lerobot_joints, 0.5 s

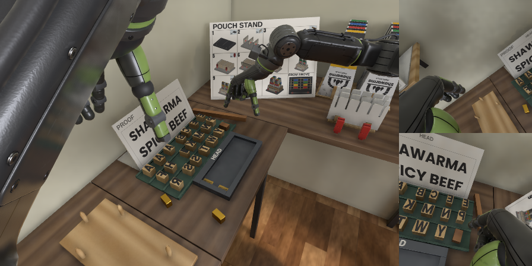R joints 39 68 -34 113 65 -73 55, 469 -308 107, -9 32 -94, 96 -22 -16, 72, tips 15 -12 123, 16 105 124, 6 44 74, -10 40 67, -22 39 60. L joints 98 32 -56 111 72 -114 67, 448 115 352, 0 0 -100, -100 0 0, 96, tips 15 12 123, 21 -106 124, 4 -106 125, -13 -107 122, -28 -104 102. Torso joints 355. Base. Camera 240 256 514, 44 -63 -64, -85 -52 -7
{"right_j1.pos": 38.9, "right_j2.pos": 68.0, "right_j3.pos": -33.9, "right_j4.pos": 113.4, "right_j5.pos": 65.3, "right_j6.pos": -73.3, "right_j7.pos": 55.2, "right_grip.pos": 75, "right_thumb_x.pos": 15.1, "right_thumb_y.pos": -12.3, "right_thumb_z.pos": 123.0, "right_index_x.pos": 15.6, "right_index_y.pos": 105.5, "right_index_z.pos": 123.8, "right_middle_x.pos": 5.9, "right_middle_y.pos": 43.7, "right_middle_z.pos": 74.3, "right_ring_x.pos": -10.2, "right_ring_y.pos": 40.4, "right_ring_z.pos": 66.6, "right_little_x.pos": -21.6, "right_little_y.pos": 39.2, "right_little_z.pos": 59.8, "left_j1.pos": 98.1, "left_j2.pos": 31.9, "left_j3.pos": -55.6, "left_j4.pos": 110.5, "left_j5.pos": 71.8, "left_j6.pos": -114.2, "left_j7.pos": 67.2, "left_grip.pos": 100, "left_thumb_x.pos": 15.0, "left_thumb_y.pos": 12.0, "left_thumb_z.pos": 123.1, "left_index_x.pos": 21.1, "left_index_y.pos": -105.7, "left_index_z.pos": 124.2, "left_middle_x.pos": 4.0, "left_middle_y.pos": -106.2, "left_middle_z.pos": 125.3, "left_ring_x.pos": -12.6, "left_ring_y.pos": -106.9, "left_ring_z.pos": 121.5, "left_little_x.pos": -28.2, "left_little_y.pos": -104.4, "left_little_z.pos": 102.2, "t1.pos": 355.4, "forward.pos": 0.0, "left.pos": 0.0, "turn_left.pos": 0.0}

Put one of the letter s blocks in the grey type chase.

{"right_j1.pos": 55.6, "right_j2.pos": 47.4, "right_j3.pos": -54.7, "right_j4.pos": 112.0, "right_j5.pos": 48.7, "right_j6.pos": -81.7, "right_j7.pos": 61.0, "right_grip.pos": 75, "right_thumb_x.pos": 14.9, "right_thumb_y.pos": -11.9, "right_thumb_z.pos": 123.1, "right_index_x.pos": 15.8, "right_index_y.pos": 105.6, "right_index_z.pos": 124.2, "right_middle_x.pos": 5.9, "right_middle_y.pos": 43.7, "right_middle_z.pos": 74.2, "right_ring_x.pos": -10.2, "right_ring_y.pos": 40.5, "right_ring_z.pos": 66.4, "right_little_x.pos": -20.8, "right_little_y.pos": 38.7, "right_little_z.pos": 59.4, "left_j1.pos": 98.3, "left_j2.pos": 31.8, "left_j3.pos": -55.5, "left_j4.pos": 110.5, "left_j5.pos": 72.0, "left_j6.pos": -114.4, "left_j7.pos": 67.3, "left_grip.pos": 100, "left_thumb_x.pos": 15.0, "left_thumb_y.pos": 12.0, "left_thumb_z.pos": 123.1, "left_index_x.pos": 21.1, "left_index_y.pos": -105.6, "left_index_z.pos": 124.2, "left_middle_x.pos": 4.0, "left_middle_y.pos": -106.2, "left_middle_z.pos": 125.3, "left_ring_x.pos": -12.6, "left_ring_y.pos": -106.9, "left_ring_z.pos": 121.5, "left_little_x.pos": -28.2, "left_little_y.pos": -104.4, "left_little_z.pos": 102.2, "t1.pos": 354.4, "forward.pos": 0.0, "left.pos": -0.1, "turn_left.pos": 0.0}
